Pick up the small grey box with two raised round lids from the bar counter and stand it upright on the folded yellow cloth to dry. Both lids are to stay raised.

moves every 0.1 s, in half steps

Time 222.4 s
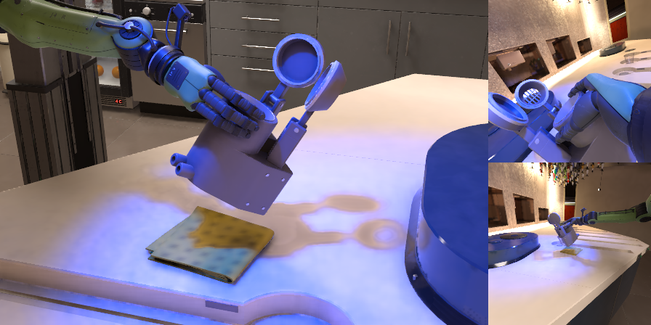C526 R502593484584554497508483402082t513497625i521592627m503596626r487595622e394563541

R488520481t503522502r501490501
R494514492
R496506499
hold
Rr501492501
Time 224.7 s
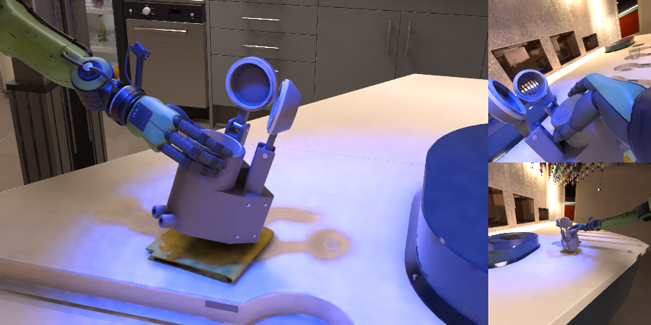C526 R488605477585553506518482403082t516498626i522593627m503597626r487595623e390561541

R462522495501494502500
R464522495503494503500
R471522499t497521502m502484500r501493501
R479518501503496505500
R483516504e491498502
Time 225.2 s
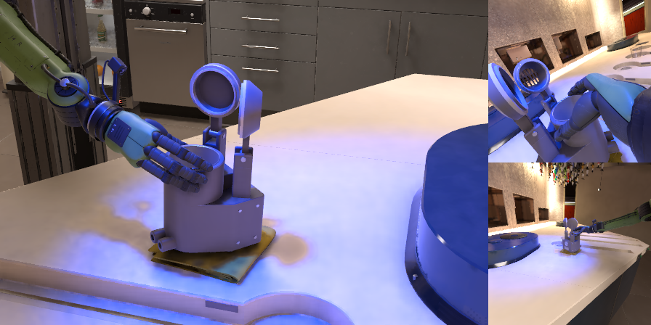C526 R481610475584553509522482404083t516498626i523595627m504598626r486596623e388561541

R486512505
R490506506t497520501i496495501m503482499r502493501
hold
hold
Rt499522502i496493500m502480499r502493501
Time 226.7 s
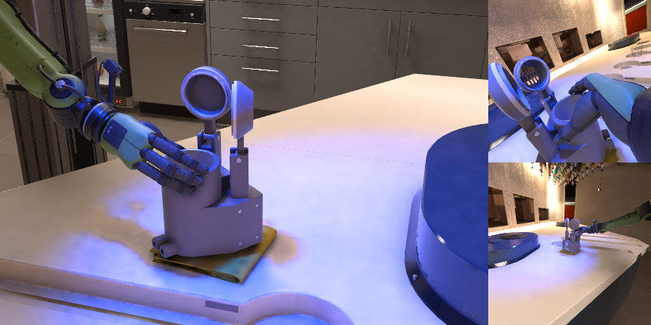C526 R479611475584554510523483404094t515493625i523601626m505604627r487601624e388560541

R480492497500494500500
R467488492500490500500r500499500
R455482489500486500500i500499500m500499500
R439476487500480500500
R427472488500476500500t500497499i500502499m500501499r500503498
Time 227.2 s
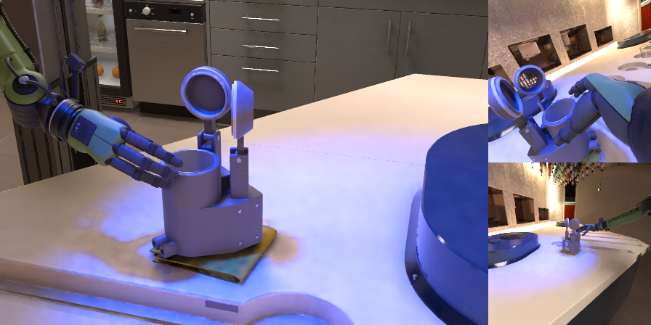C526 R467606473581554522536483408094t515493624i523600626m505603627r487600624e384553538

R423470496500472500500t500496499i499504499r501505498
R427470503500472500500i499505499m499502499r501505498
R442474511500476500500i499503499r501504499
R459480515500480500500t500499500m500501500
R476486515500486500500m500501500
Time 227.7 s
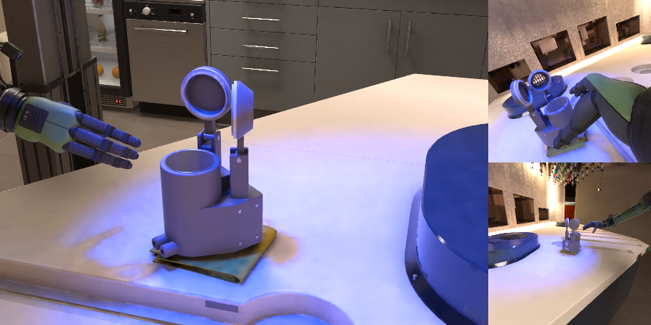C526 R452600474575554538554483418096t515489623i521602625m504606625r488606622e381545534

R487492511500490500500
R494496507
hold
hold
hold
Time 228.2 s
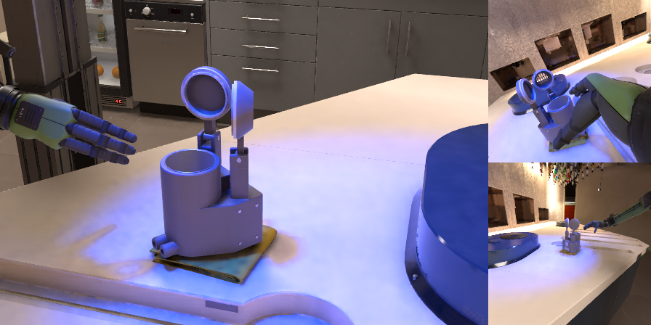C526 R450599476573554542558483420096t515488623i521601626m504606625r488606622e381544534

hold
R502500500
hold
R502500500
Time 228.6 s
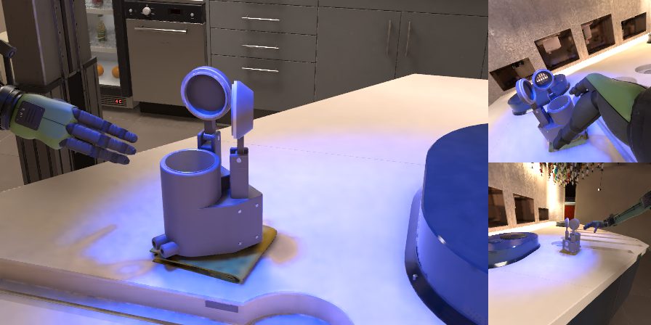C526 R450599476573554542558483420096t515488623i521601626m504606625r488606622e381544534

hold
hold
hold
hold
hold
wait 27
done
